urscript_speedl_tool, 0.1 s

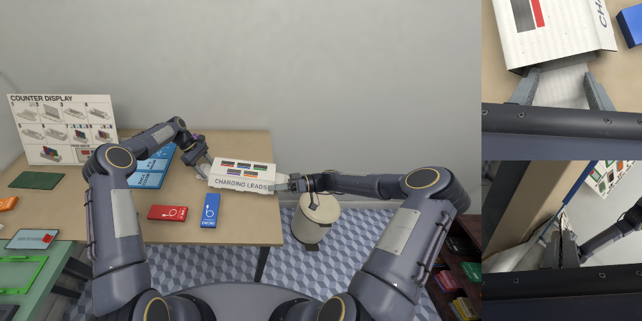R 116 628 439, -98 17 -2, -12 -75 -65, 2. L -139 648 545, 51 82 -27, -46 0 -89, 59. Base. Head 2 47. Camera 1466, 0 73 68, 100 0 0

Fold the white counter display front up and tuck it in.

speedl(in_tool([0.000, -0.012, 0.001, 0.12, 0.01, -0.43]), a=5) # right
rq_move(255) # right
speedl(in_tool([0.000, 0.000, 0.000, 0.00, 0.00, 0.00]), a=5) # left
rq_move(117) # left
set_base([0.000, 0.000, 0.00])
set_head([0.00, 0.00])
